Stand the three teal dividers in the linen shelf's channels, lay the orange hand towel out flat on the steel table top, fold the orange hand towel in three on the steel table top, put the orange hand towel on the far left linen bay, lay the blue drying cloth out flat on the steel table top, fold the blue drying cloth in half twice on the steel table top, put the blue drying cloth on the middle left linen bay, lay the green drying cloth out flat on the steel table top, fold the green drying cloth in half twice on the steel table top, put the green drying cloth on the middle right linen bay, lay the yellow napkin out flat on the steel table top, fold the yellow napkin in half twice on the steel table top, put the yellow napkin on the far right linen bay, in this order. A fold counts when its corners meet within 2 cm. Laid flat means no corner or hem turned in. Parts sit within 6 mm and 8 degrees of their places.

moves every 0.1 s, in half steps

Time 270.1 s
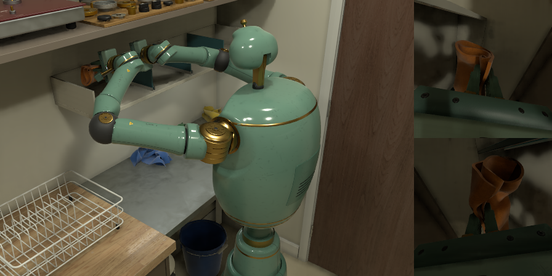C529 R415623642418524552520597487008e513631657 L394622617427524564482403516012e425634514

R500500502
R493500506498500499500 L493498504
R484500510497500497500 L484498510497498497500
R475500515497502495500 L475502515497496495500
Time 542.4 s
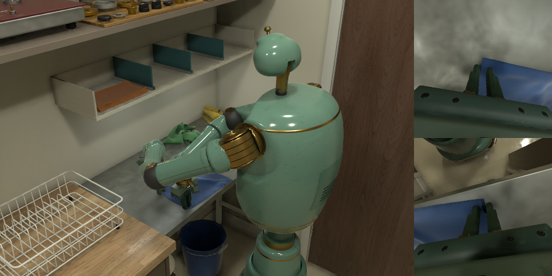C529 R476764589506600507435509425012e524684630 L448764614507600507565490575012e456693541

R503500503 L503500503
R505500503500500500496 L505500503500500500496
L505500503
R502500501500500500503 L503502503
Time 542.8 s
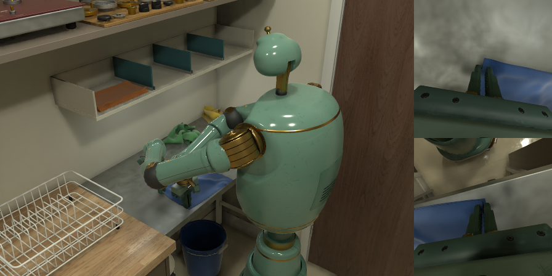C529 R477763589506600507435509425006e524683631 L449763615507600507565490575009e456693541

hold
hold
R500500500500500500497 L500504500500500500496
L500504500500500500508
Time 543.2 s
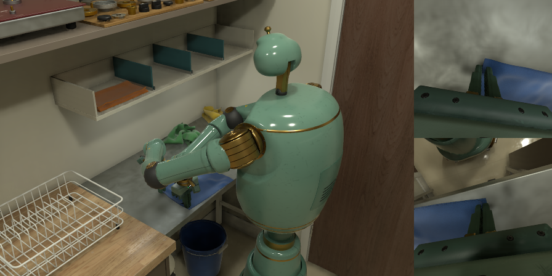C529 R477763590506600507435510425002e524683631 L449763615507599507566490575008e456693542

R502500500500500500507 L502506500500500500514
L500504500500498500497
L500498498500498502490
R500500500500500500497 L500500498500500502497
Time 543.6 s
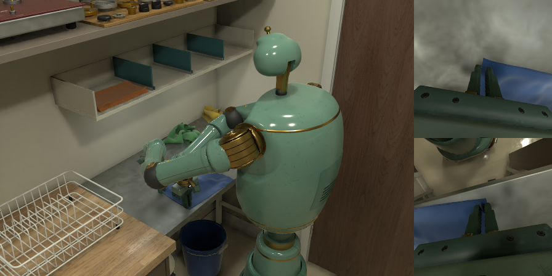C529 R477764590506600507435510425008e524683631 L449763615506600507565490575009e456693541

hold
L500500502500500500505
R500500500500500500507
L502498500
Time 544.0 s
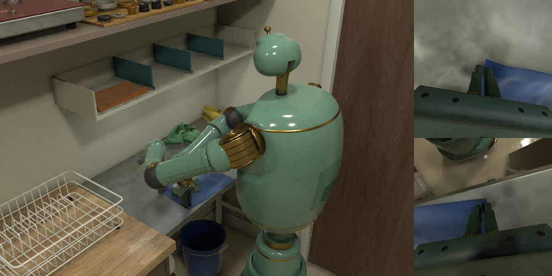C529 R477763590506600507435510425008e524683631 L449764615506600507565490575007e456693542

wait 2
R502500500500500500497 L500500500
L500500500500500500503
R502500501 L502500501500500500503
R500498502500500500504
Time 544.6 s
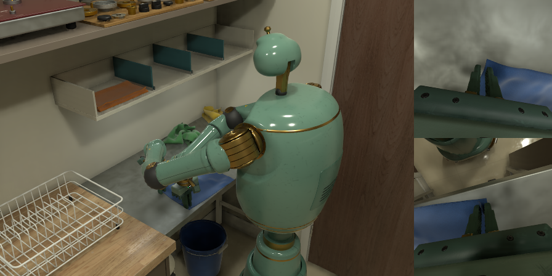C529 R477764590506600507435510425008e524683631 L449764615506600507565490575011e456693542

L500500500500500500496
R500500500
R502500500500500500504
hold
hold
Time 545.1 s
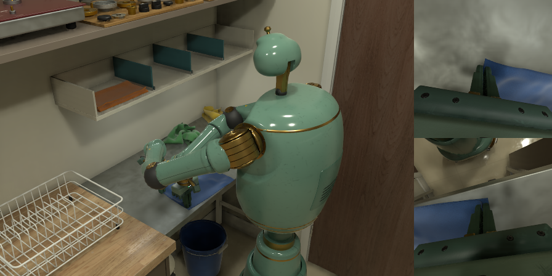C529 R477763590506600507435510425003e524683631 L449764616506600507565490575004e456693542

R500500500500500500495 L502500500500500500495
hold
R502500501 L502500501
hold
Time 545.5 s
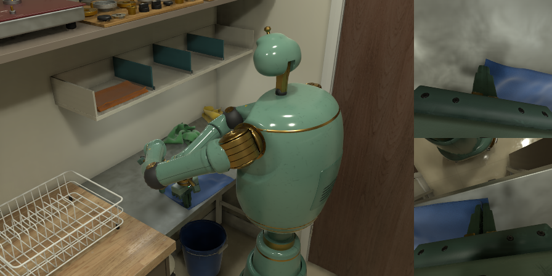C529 R477763590506600507435510425003e524683631 L449764616506600507565490575000e456693542

hold
hold
hold
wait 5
L502500500500500508500
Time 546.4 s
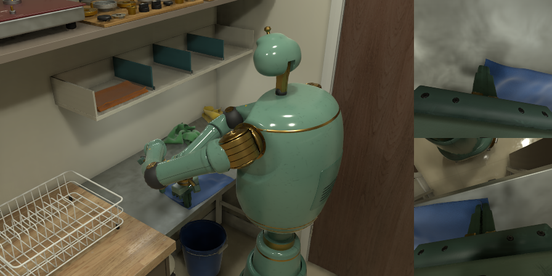C529 R477763590506600507435510425002e524683632 L449764616506600507565490575000e456693542

R502502500 L502500500503500518500
L500502500504500522500
R500502498 L502502500504498522500
hold
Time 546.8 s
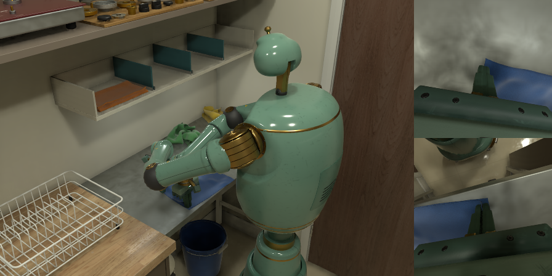C529 R477764590506600507435510425002e524683631 L449763616492599509566499575000e456693540

L500504500501500504500
hold
hold
hold
R502504500500500500514 L499504496
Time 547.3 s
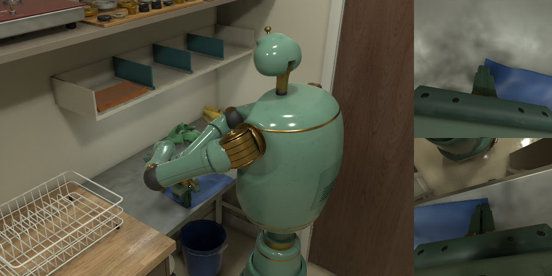C529 R477764590506600507435510425002e524683631 L449763616490599510566499575000e456694540

R500504500500500500506 L497504495
R500504498 L494504493498500500500
R497504497 L492504492
R497502495500500500506 L491504490
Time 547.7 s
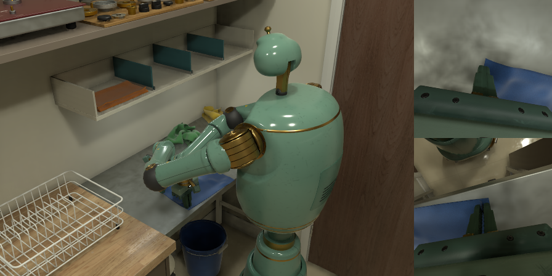C529 R477764590506600507435510425006e524684631 L448763615490599509566500575000e455693539

R497502495500500500512 L489502488
R497502495 L489504488
R497502495500500500504 L491504488
R497502495 L491504488
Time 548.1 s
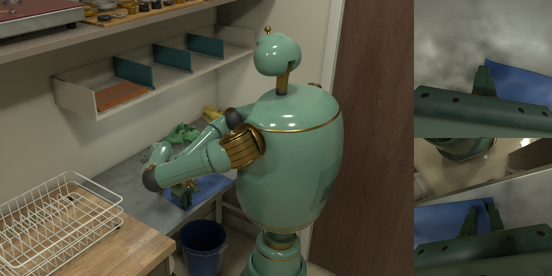C529 R476763589506600507435509425021e524684629 L446763613490599509566500575000e454693537

R497504495500500500503 L491504490
L494504491
R500504498 L496504493
hold
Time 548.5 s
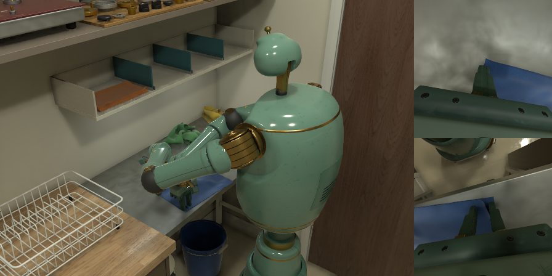C529 R476763588506600507435509425024e524684628 L445763611490599509566500575000e454693535

hold
hold
R502498500 L501498498500500500514
R502492500498500500503 L504492499500500500510
R500484500495500503500 L507486502
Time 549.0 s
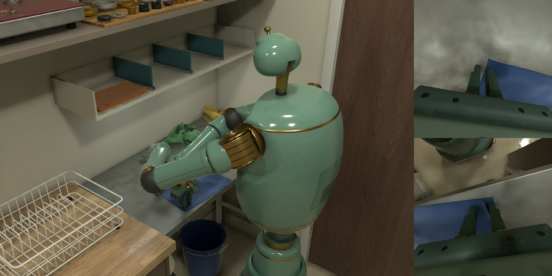C529 R476763588506600507435509425024e524683629 L445763611490599509566500575011e454693535

R502478500493498506509 L510478506500500500513
R502474501495500505500 L512472507
R503472503497500503504 L510470508500500500516
R503472503497500503500 L510474508
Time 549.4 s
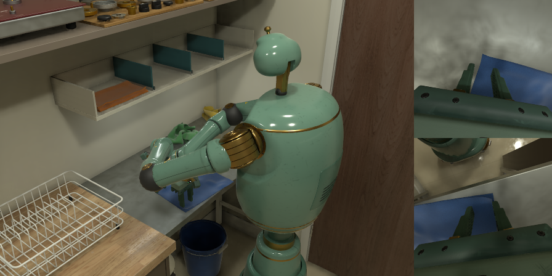C529 R476757588502600503435503424037e524680635 L447757612490599509566500576034e453691536

R503476505497500503503 L511476510500500500506
R503480503497500503500 L508480508
R503486503 L505484505
R502492501498500500500 L503492503
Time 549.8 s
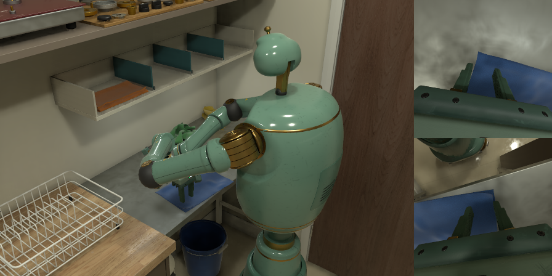C529 R476753589500600501435500424040e525678639 L449753614490599509566500576040e452689537

hold
hold
hold
R499506496 L500504498
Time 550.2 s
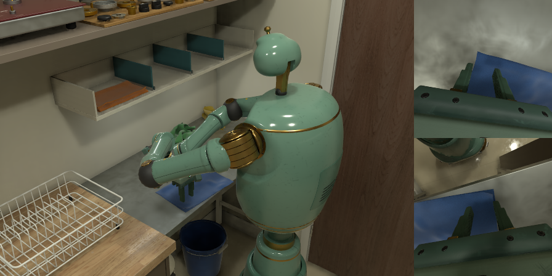C529 R476753589500600500435500424040e525678640 L449753614490599509566500576040e452689537

R497510495501502498500 L500510498500502498500
R496516493503504497500 L498516499501504498500
R496522493503504497500 L498522500503506497500
R497526495503506497500 L500526498503506497500
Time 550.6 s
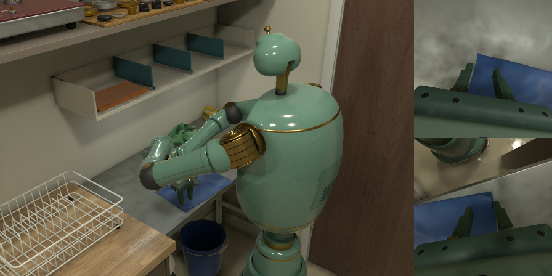C529 R475756588502600502433503426040e524680635 L448756614492599511567498574040e453690537

R497528495503506497500 L502528500503506497500
R497528497502504500500 L500526500504504499500
R500524498502502500500 L500524500502502500500
R502518500 L500518500
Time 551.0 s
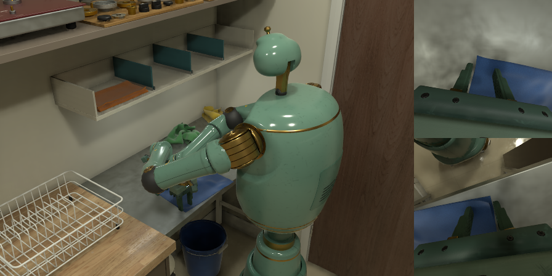C529 R475763587504600504430505428040e524684631 L448763614494599513570495571040e454693536

R502512500 L500514500
hold
L501504498
hold
